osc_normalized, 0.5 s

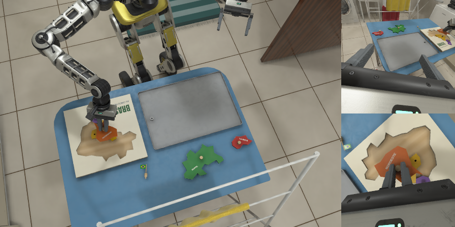R 480 -474 98, 38 -31 -87, -63 -78 0, 14. L 413 207 257, 68 -64 -36, -70 -71 -5, 110. Base. Camera 898 -438 1219, -28 21 -94, 51 86 4

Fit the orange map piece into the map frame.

[0.030, -0.481, -0.048, -0.006, 0.000, -0.535, 1.00, 0.000, 0.000, 0.000, 0.000, 0.000, 0.000, -1.00, 0.000, 0.000, 0.000]
